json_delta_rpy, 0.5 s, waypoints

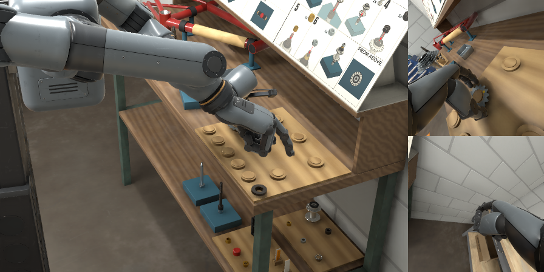R 378 -388 363, 9 -3 -100, 94 -34 9, 0, tips 35 77 95, 30 110 121, 6 40 65, -13 38 60. L 527 231 28, 0 0 -100, -13 -99 0, 63, tips 17 -7 124, 27 -86 125, 6 -87 125, -13 -40 66. Base. Camera 53 -1368 1094, 19 81 -56, 97 -22 0

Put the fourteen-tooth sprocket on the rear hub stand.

{"right": {"position": {"x": -0.1, "y": 0.1, "z": 0.1}, "thumb": {"thumb_x": 0.0, "thumb_y": -0.1, "thumb_z": 0.0}, "index": {"index_x": -0.2, "index_y": -0.5, "index_z": -0.2}, "middle": {"middle_x": 0.0, "middle_y": 0.0, "middle_z": -0.1}, "ring": {"ring_x": 0.2, "ring_y": 0.0, "ring_z": -0.1}}, "left": {"position": {"x": -0.9, "y": -0.3, "z": -3.1}, "grip": 0.58, "thumb": {"thumb_x": 0.0, "thumb_y": -4.0, "thumb_z": 0.0}, "index": {"index_x": 0.0, "index_y": 4.0, "index_z": 0.0}, "middle": {"middle_x": 0.0, "middle_y": 5.1, "middle_z": -0.1}, "ring": {"ring_x": -0.1, "ring_y": 0.0, "ring_z": 0.1}}}
